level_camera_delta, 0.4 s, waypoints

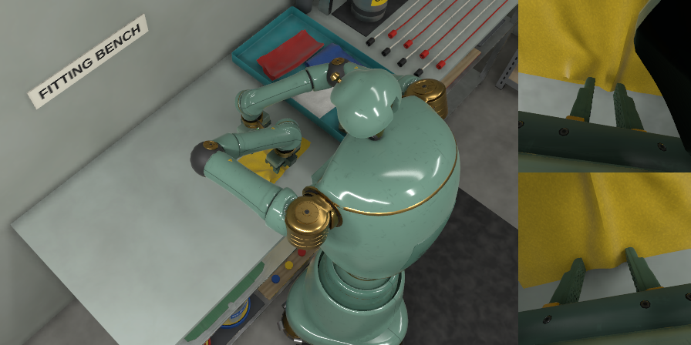R 2 1555 992, 11 99 -10, -69 0 -72, 54. L 77 1528 890, -6 100 6, 70 0 71, 26. Base. Camera 2330, 1 87 49, 100 -1 0

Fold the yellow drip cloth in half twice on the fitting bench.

R500502500500500500500 L458495465500500500494 B500500500
